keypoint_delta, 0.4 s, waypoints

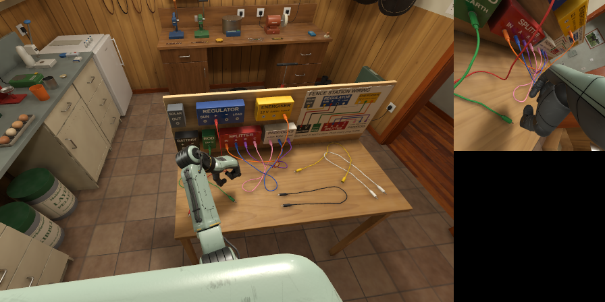R 10 732 489, 25 95 -18, 74 -7 67, 10, tips 22 35 128, 23 78 130, 8 52 90, -13 48 79. Base. Head 83 48. Camera 847, 0 74 67, 100 0 0

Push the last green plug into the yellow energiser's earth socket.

R498560490526485469526487483t500500500i500500500m500500500r500500500
